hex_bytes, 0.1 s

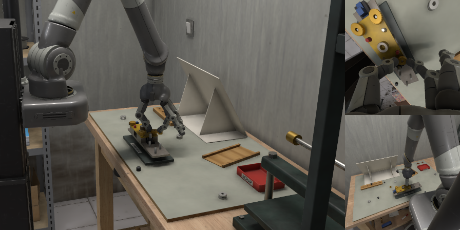R -51 600 1639, 0 100 0, 99 0 -14, 19, tips 0 -22 175, 30 100 175, 0 20 178, -30 107 171. Base. Camera 707, 1 32 95, 100 -3 0

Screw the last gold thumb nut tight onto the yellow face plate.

8008018058057FB8FDF8C800800800800800800800800800800800800800800800
